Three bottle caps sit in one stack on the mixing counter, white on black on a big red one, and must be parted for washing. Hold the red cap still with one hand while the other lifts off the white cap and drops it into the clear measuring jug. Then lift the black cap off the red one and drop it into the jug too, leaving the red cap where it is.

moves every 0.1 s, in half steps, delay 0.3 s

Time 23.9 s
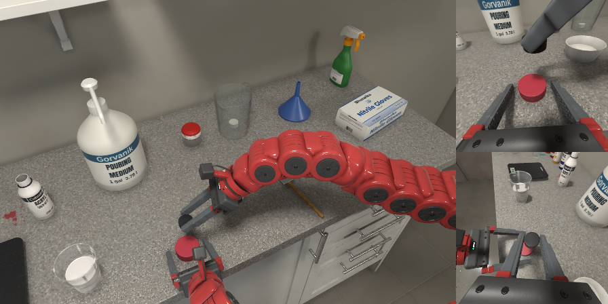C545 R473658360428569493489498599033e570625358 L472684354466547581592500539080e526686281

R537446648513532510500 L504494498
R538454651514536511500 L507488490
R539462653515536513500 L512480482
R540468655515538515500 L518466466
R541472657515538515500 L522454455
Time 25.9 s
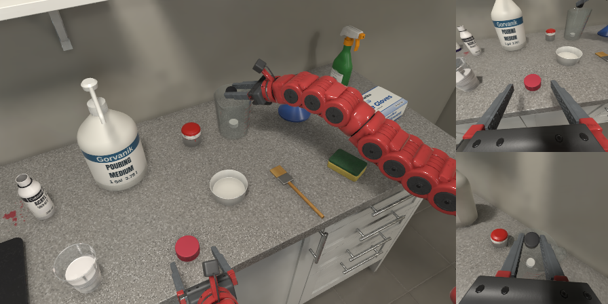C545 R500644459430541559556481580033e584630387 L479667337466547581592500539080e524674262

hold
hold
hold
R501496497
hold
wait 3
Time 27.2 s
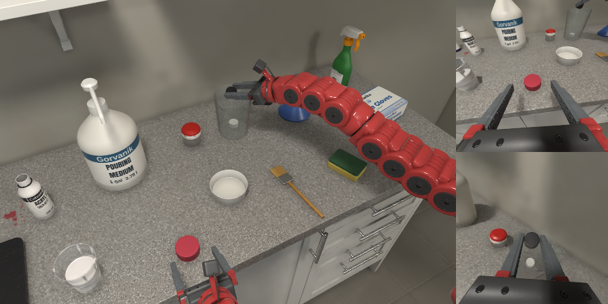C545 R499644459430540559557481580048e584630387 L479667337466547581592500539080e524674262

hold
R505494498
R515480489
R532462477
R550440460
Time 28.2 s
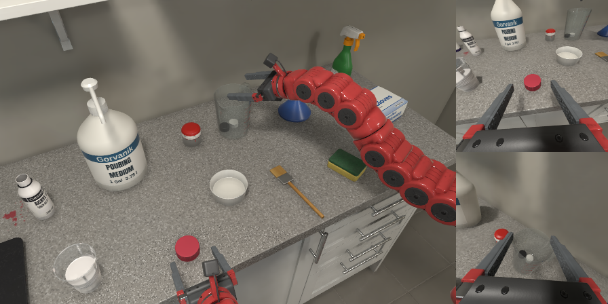C545 R508634452430540559557481580080e588635385 L479667338466547581592500539080e524674262

R510490493
R505492496
hold
hold
hold
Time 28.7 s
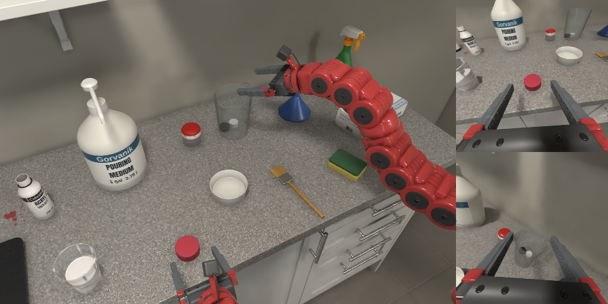C545 R512630449430541559557481580080e589634384 L479667338466547581592500539080e524674262

hold
hold
hold
hold
hold
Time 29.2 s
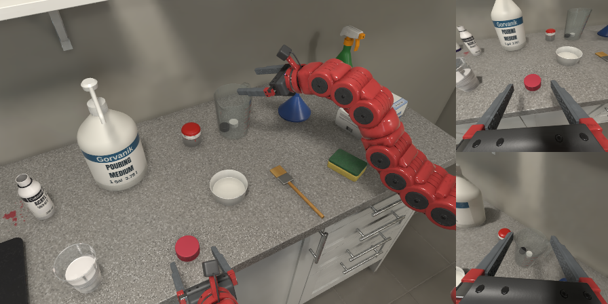C545 R512629448430541559556481580080e589634384 L479667337466547581592500539080e524674262

hold
hold
hold
hold
hold
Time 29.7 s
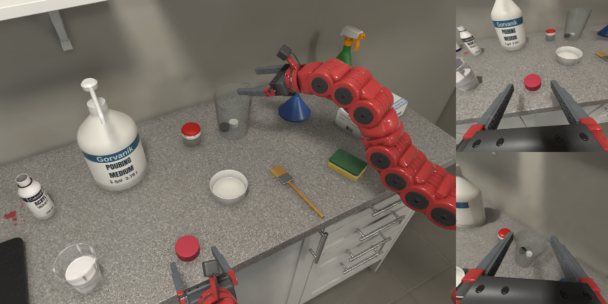C545 R512629448430541559557481580080e589634384 L479667337466547581592500539080e524674262

done
